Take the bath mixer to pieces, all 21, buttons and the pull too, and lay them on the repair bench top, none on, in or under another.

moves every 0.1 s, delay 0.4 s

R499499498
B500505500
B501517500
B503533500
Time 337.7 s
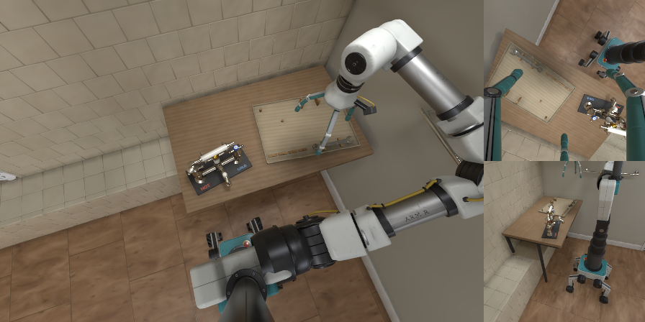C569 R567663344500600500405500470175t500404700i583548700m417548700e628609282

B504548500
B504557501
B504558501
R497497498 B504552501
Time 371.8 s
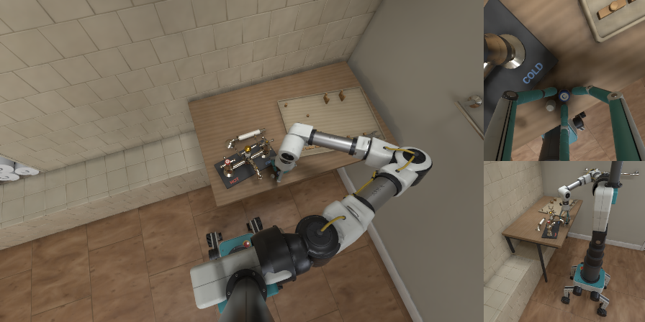C569 R547759335501600500570500429035t500476699i521512699m479512700e628662307

R483433499500506500500
R476435499499507500500e486485521
R469438499499508500500
R461443500499509499500
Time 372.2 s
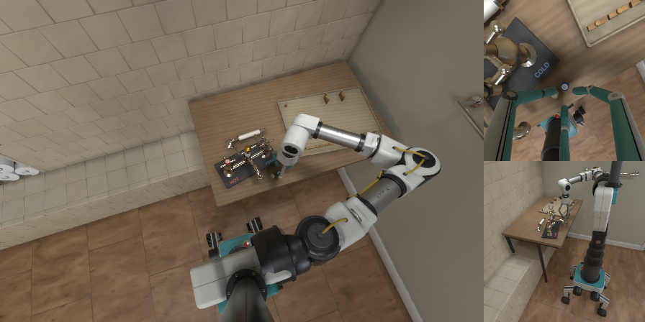C569 R546739335500600501569500427036t500476699i521513699m479513700e629658306

R453449500500510499500
R446457500500511500500
R441464500500512500500
R437472500500513500500e443483543
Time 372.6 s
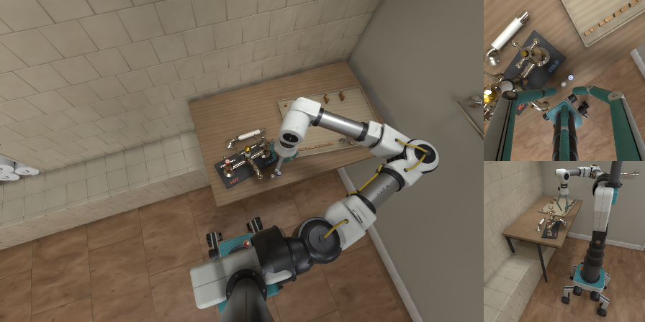C569 R538718335500600500563501422036t500476699i521513699m479513700e622653316

R434480500500514500500e441483539
R432489501500514500500
R433496500500514500500
R439504500501514500500
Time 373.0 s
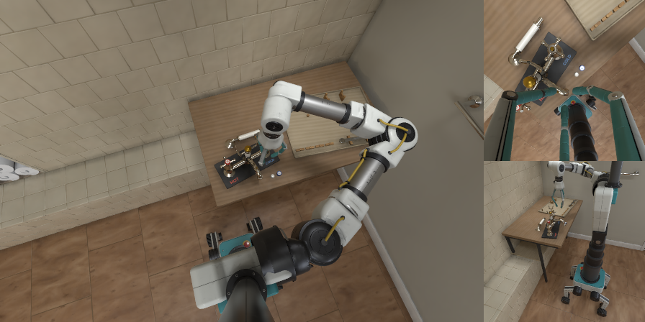C569 R521704336500600500552500415036t500476699i521513699m479513700e604648332

R448509500501513501500
R464512500501510501500
R478511499500508501500
R490508499
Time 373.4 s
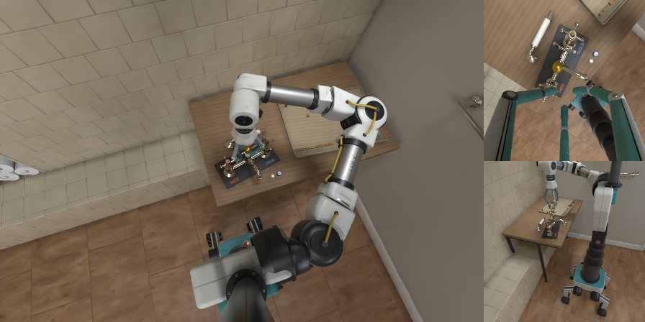C569 R499701336501600499538499407036t500476699i521513699m479513700e583644343

hold
hold
hold
hold
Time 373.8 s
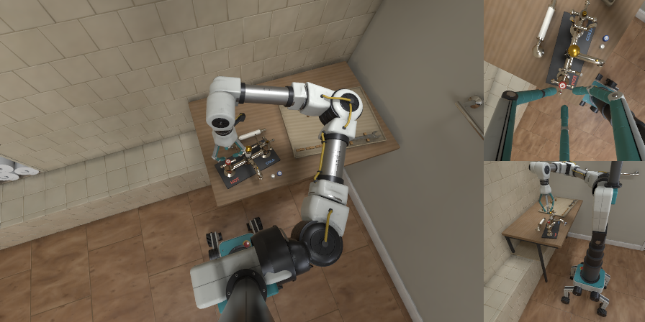C569 R488704336501600500526499403036t500476699i521513699m479513700e574645346

R499507499
R499517499
R500533498
R500544499
R500545498
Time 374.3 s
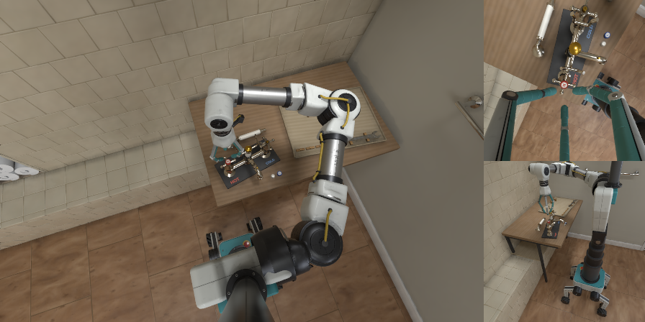C569 R487705336500600500525500403036t500476699i521513699m479513700e574645346

R499539499
R499527498e504511499
R499519498
hold
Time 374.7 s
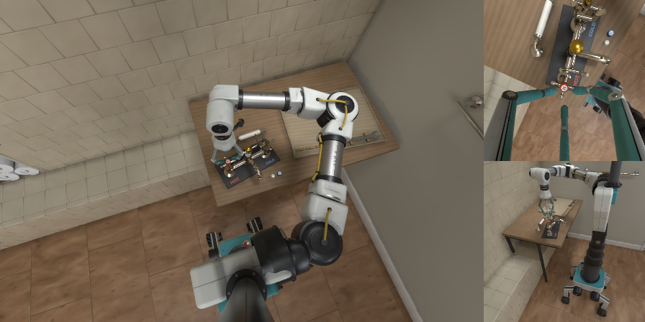C569 R487714336500600500525499403036t500476699i521513699m479513700e575650347

R499504499
hold
Rt500502500i498499500m503498499
Rt500508500i494496500m508495499
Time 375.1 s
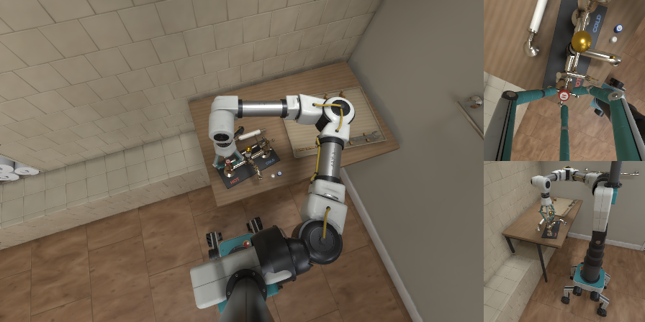C569 R487726336500600500525500403036t500476699i521513699m479513700e575655346

Rt500502500i499499500m501499500
Rt500505498i493496498m507496498
Rt500502500i499499500m501499500
Rt500503501i497498501m503498501
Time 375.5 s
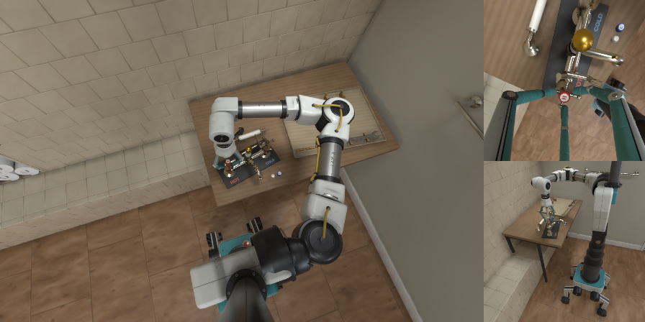C569 R487727336500600500525500403033t500477699i520512699m480512699e575655346

Rt500499500i499499500m501499500
Rt500507497i489494496m511494496
Rt500515494i481489492m519489492
Rt500516494i478487490m521488490
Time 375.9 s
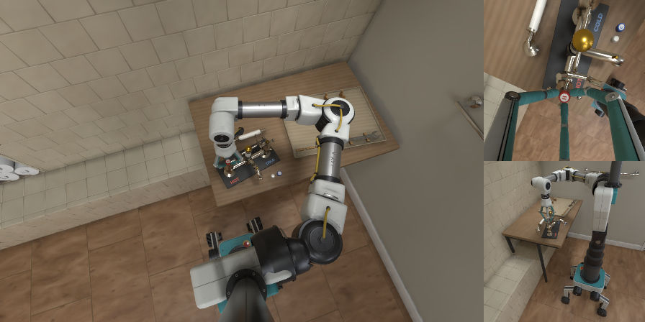C569 R487727336500600500525500403022t500482699i516509699m485508699e575655346

R500498498i479487491m521488491
R500494498
R500489499m520489491
R500479499
R499470499
R499464498
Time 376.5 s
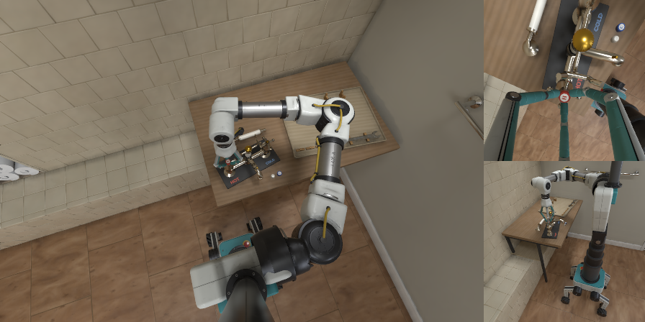C570 R487727336500600500525500403018t500484698i514508698m487507698e575655346

R498462499500501500500
R494473504500506500500
R488488512500512500500
R480509522500519500500
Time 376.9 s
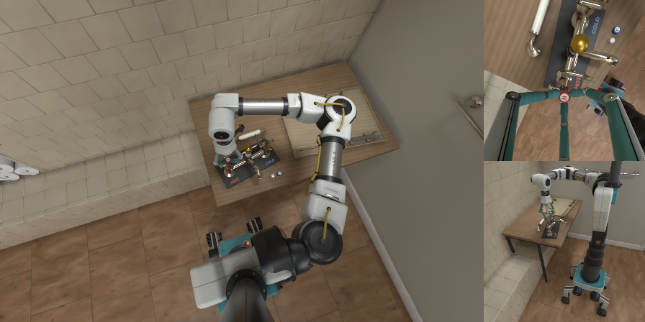C569 R487719336500600500525500403018t500484698i514508698m488507698e575651346

R473525530500523500500
R469536534501524500500
R468542536501523500500
R469546535501522500500
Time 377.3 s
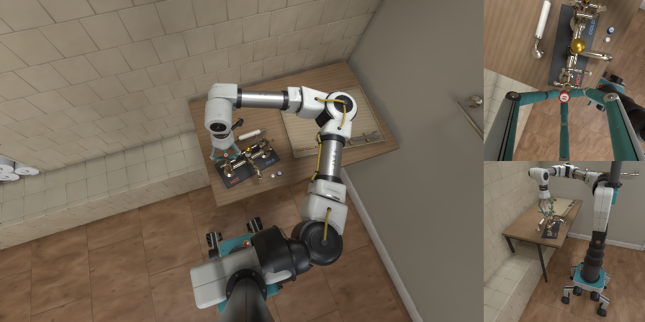C569 R484713340500600500514500401018t500484698i514508698m488507698e572649347

R470548533501521500500
R473551530501520500500
R476554527501519501500e475525501
R481556522502518501500
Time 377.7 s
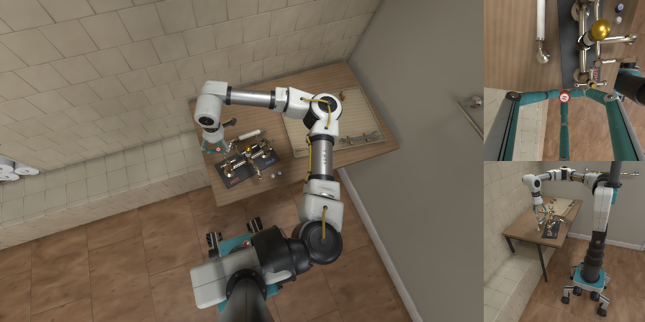C569 R474726352500600499487499401018t500484698i514508698m488507698e562655349

R486557516502515501500
R491551508501510501500
R496542503i480486491
R498529500
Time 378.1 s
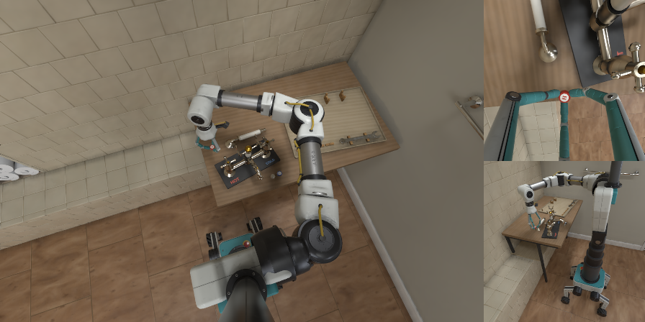C570 R466744361501600499465499406018t500484698i514508698m488507698e553663349

R500518499
R500508499501500500500
hold
hold
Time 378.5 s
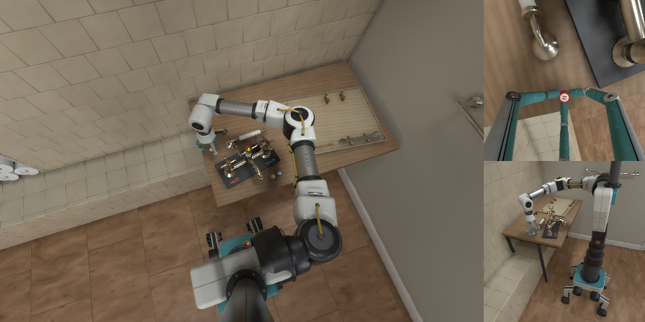C570 R464759363500600499457499410018t500484698i514508698m488507698e550671348

hold
Rt500511497i484490494m515492494
Rt500504499i495497498m505497498
Rt500499500i501500500m499500500
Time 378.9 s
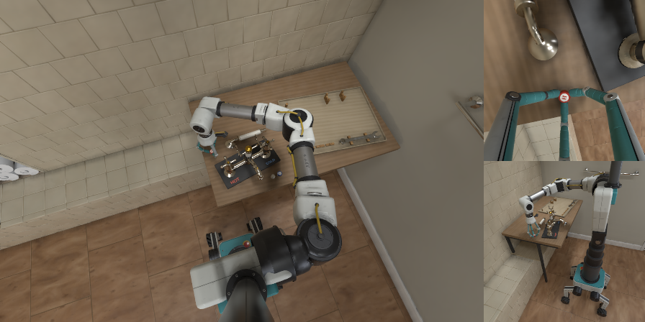C570 R464762363500600500457500410018t500484698i514508698m488507698e550672348

Rt500499500i501501500m499501500
Rt500498500i501501500m499501500
Rt500498500i501501500m498501500
Rt500498500i502501500
Ri503501500m496502500
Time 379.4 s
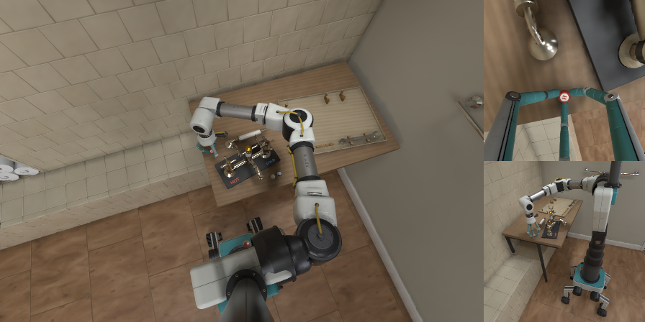C570 R464762363500600500457500410022t500482698i516509699m486508698e550672348

Rt500498501i503502501m496502501
Rt500497501m496502501
R499498499
R499492499
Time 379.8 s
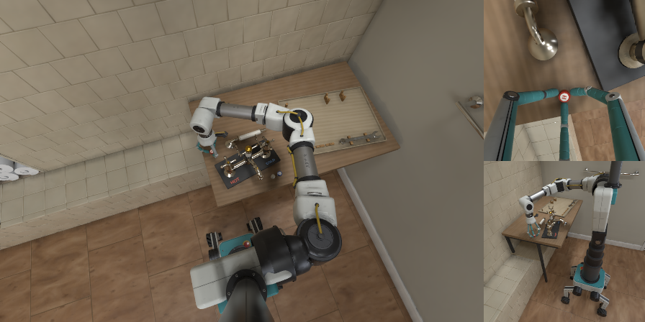C570 R464762363500600500457500410027t500480698i518510699m484509698e550672348

R499483499t500497501i502501500m497502501
R500467499500501500500
R501452498t500498500i502501500m498501500
R501440498500502500500
R503435496500503500500
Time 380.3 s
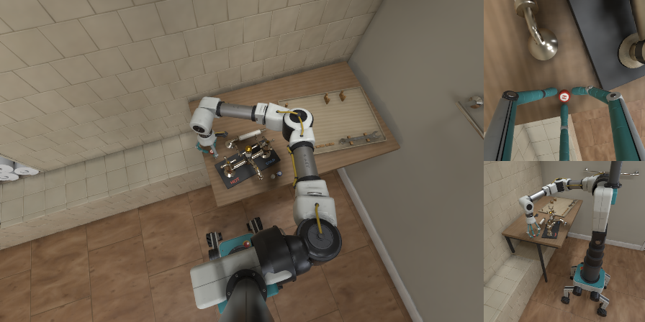C570 R464761363500600500457500410033t500477699i520512700m480511699e550671348

R507433496500505499500
R512433494500507499500
R519435492500509499500
R524438490500510500500
